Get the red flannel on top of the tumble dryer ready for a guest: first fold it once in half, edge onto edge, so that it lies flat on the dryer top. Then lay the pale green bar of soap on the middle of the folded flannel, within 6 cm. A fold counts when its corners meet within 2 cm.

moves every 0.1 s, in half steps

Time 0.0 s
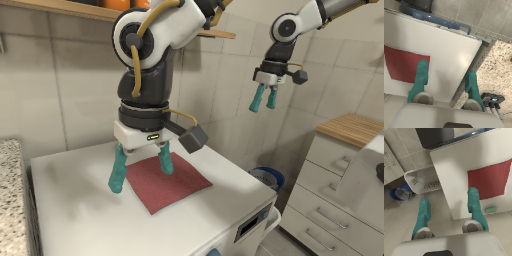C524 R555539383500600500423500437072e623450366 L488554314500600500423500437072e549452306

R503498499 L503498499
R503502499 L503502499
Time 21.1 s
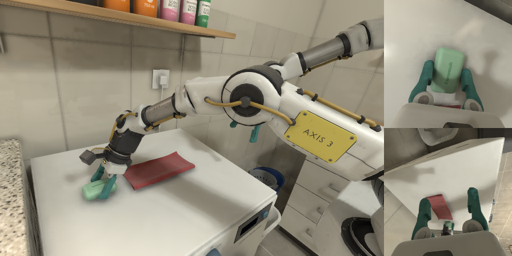C524 R549565396483598509562518423071e627479374 L449601356461589479436490576052e530518331

L503498499500500500490
hold
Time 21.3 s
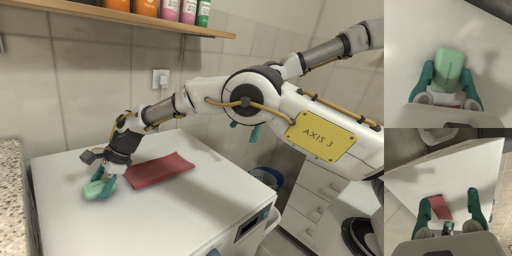C524 R549565396483598509562518423071e627479374 L449601356461590479436490576052e530518331

hold
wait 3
L510474507
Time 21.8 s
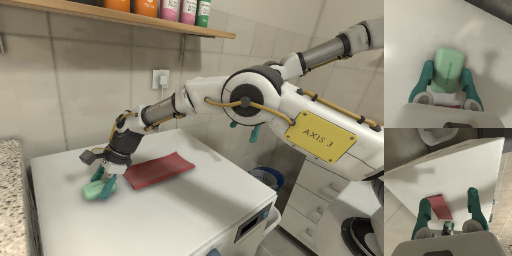C524 R549565396483598509562518423071e627479374 L449600356461590479436490576052e530518331

L521450516500502500500
L543436535500506500500
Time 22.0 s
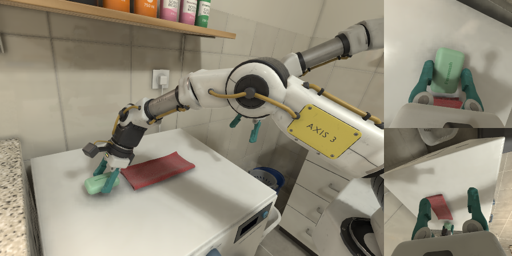C524 R549565396483598509562517423071e627479374 L451595358461590479437490577052e531514331

L564444551500510500500
L580462565500512500500
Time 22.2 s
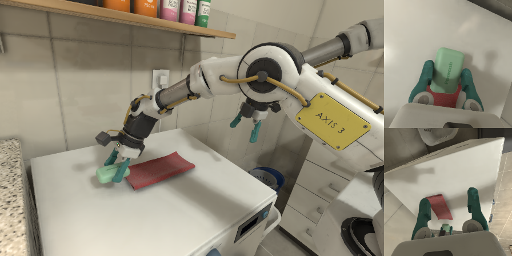C524 R549565396483598509562517423071e627479374 L458590364459589481440490579052e535508332

L587482570500514500500
L591494575498514499500
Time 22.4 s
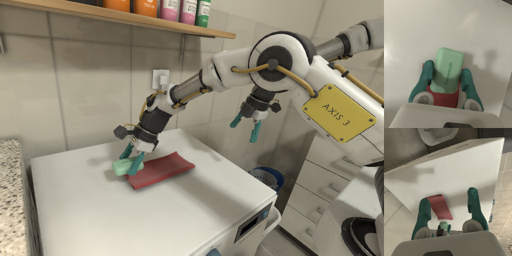C524 R549565396483598509562517423071e627479374 L466589371459589483444490582052e539504335

L591500575498512499500
L587514570500512500500
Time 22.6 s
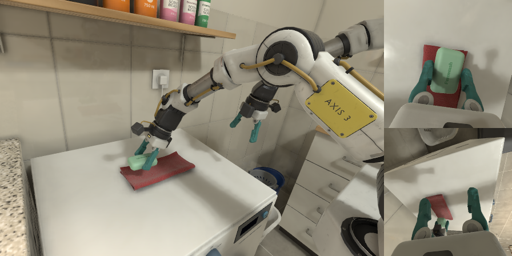C524 R549565396483598509562517423071e627479374 L475589378458589484447490584052e543502338

L577530564500510500500
L554542545
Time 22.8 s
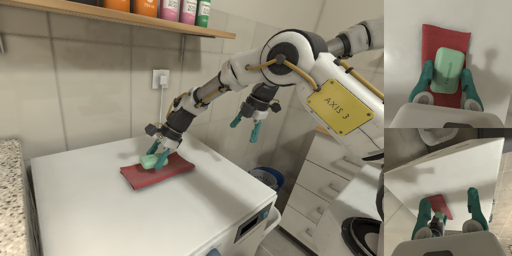C524 R550565396483598509562518423071e627479374 L482593385458589485450490586052e546502341

L531542523
L513528506
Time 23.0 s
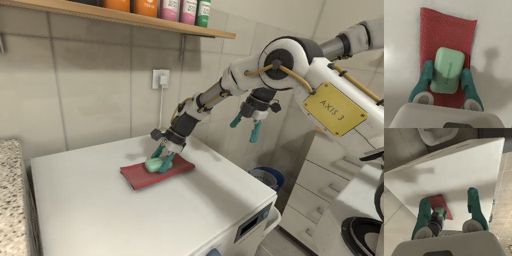C524 R549565396483598509562517423071e627479374 L484597386458589485450490586052e547505344

hold
L503498499
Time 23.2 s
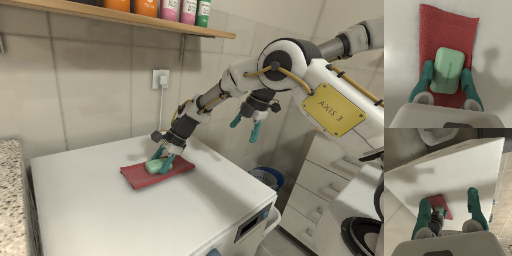C524 R549565396483598509562517423071e627479374 L484598386458589485450490586052e547505345

hold
hold
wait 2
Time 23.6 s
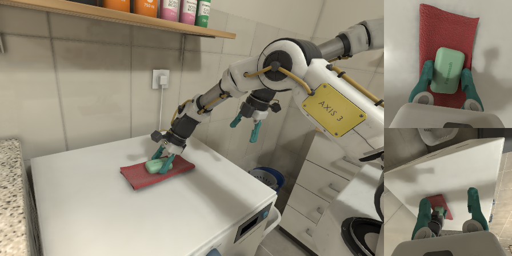C524 R549565396483598509561518423071e627479374 L484598386458589485450490586052e547505344

L502498501
hold
L502498501
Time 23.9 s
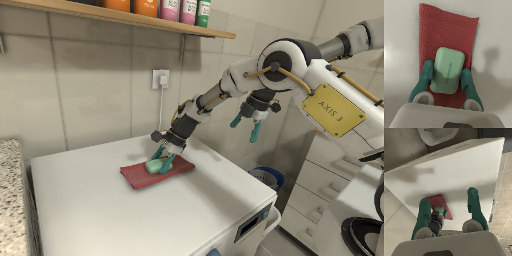C524 R549565396483598509562518423071e627479374 L484598387458589485450490586052e547506345

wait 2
L503498499500500500519
hold
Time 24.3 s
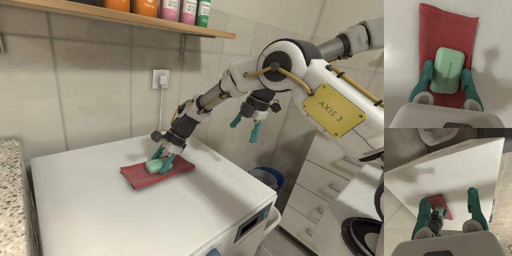C524 R549565396483598509562518423071e627479374 L484598387458589485450490586052e547506345

hold
hold
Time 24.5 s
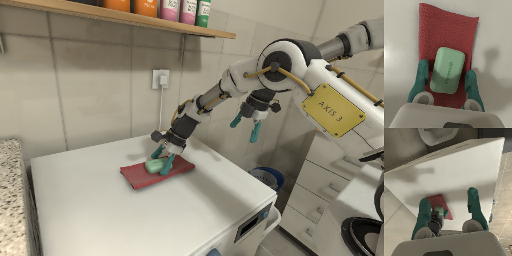C524 R549565396483598509562518423071e627479374 L484598387458589485450490586071e547506345

hold
hold
L503482499
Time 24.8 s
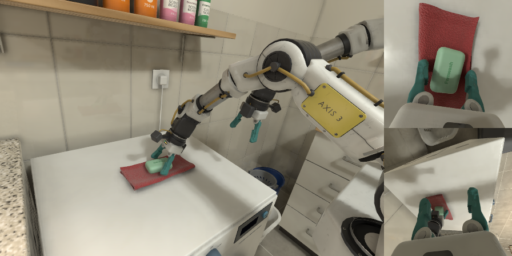C524 R549565396483598509562518423071e627479374 L484598387458589485450490586071e547506345

L503456497
L514426489
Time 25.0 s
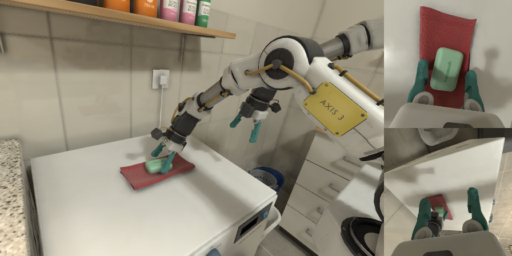C524 R549565396483598509562517423071e627479374 L484595387458589485450490586071e548503344

L530400474
L550394457
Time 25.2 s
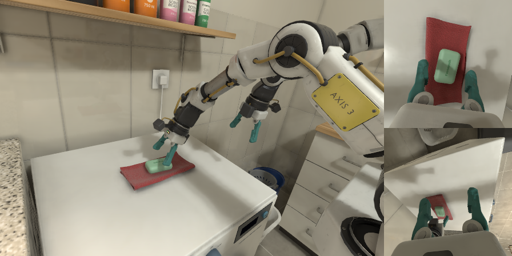C524 R549565396483598509562517423071e627479374 L487586385458589486450490586071e551497340

L570402442
L573426441
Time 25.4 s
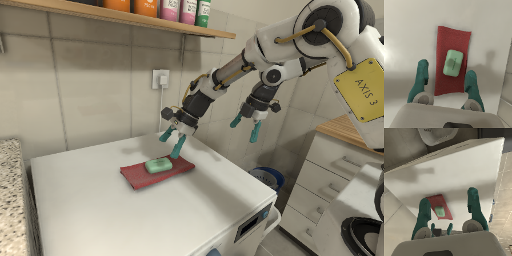C524 R550565396483598509562517423071e627479374 L493576379457589486450489586071e557487334

L560446450
L538468469
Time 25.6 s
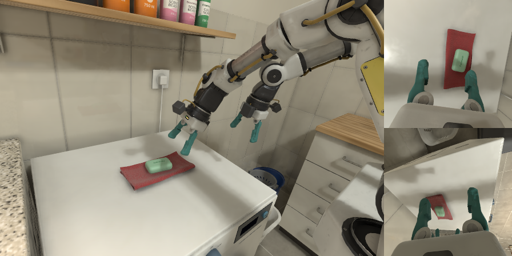C524 R550565396483598509562517423071e627479374 L499570374457589486450489586071e562482328

L518484484
hold
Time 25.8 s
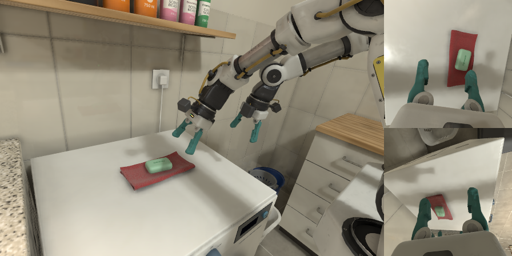C524 R550565396483598509562517423071e627479375 L501568372457589486450490586071e564480326

hold
L503500499500500500500
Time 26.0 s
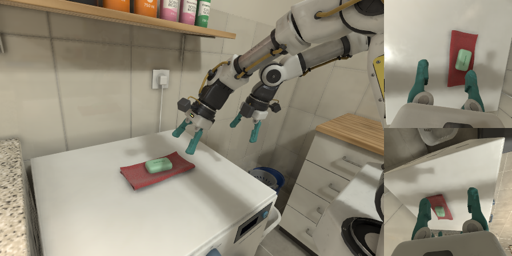C524 R549565396483598509562517423071e627479375 L501568372458589485450490586071e564480326

hold
L503498499
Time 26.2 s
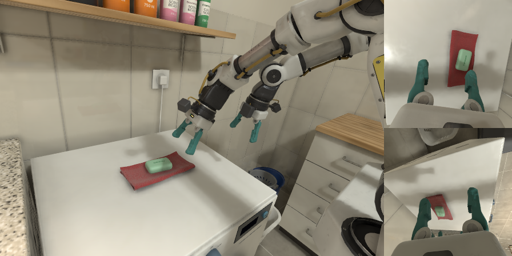C524 R549565396483598509562518423071e627479374 L501568372458589486450490586071e564480326

hold
hold
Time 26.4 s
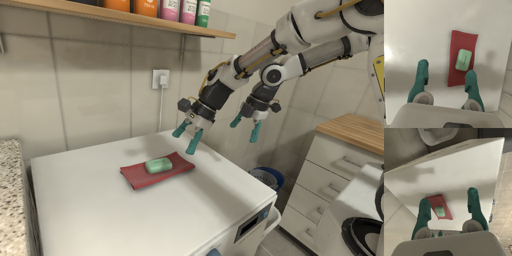C524 R550565396483598509562518423071e627479374 L501568372458589486450490586071e564480326

hold
hold
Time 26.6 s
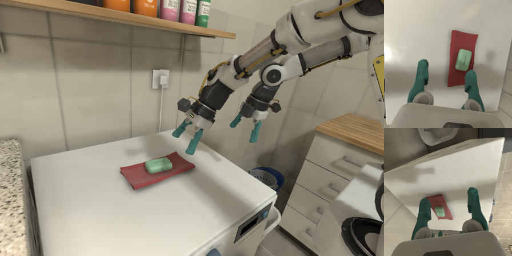C524 R549565396483598509562518423071e627479374 L501568372458589486450490586071e564480326

hold
hold
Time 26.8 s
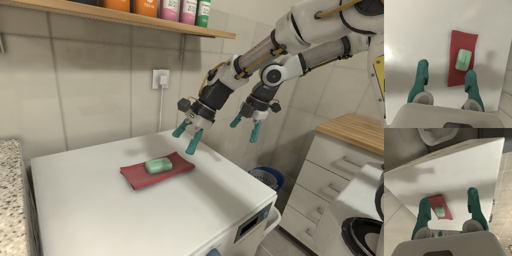C524 R550565396483598509562518423071e627479374 L501568372458589486450490586071e564480326

done
